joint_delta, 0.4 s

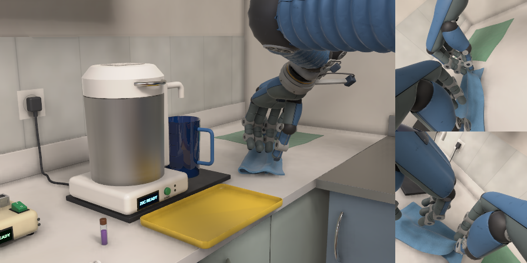R joints 128 18 -16 84 76 -35 -115, 800 -469 82, 11 3 -99, 87 48 11, 0, tips 27 65 198, 37 89 200, 7 85 200, -22 81 194. L joints 92 -16 77 61 -123 -58 58, 729 -340 68, 15 7 -99, -84 53 -10, 38, tips 26 -42 198, 37 -107 200, 7 -107 200, -22 -107 193. Torso joints 306. Camera 144 712 371, 61 -76 -21, -78 -63 -1

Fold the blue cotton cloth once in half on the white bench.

R498501501499501501498500t502526490i499484494m501492496r500500500 L476506505492528555375501t500500500i500500500m500500500r500500500 T502
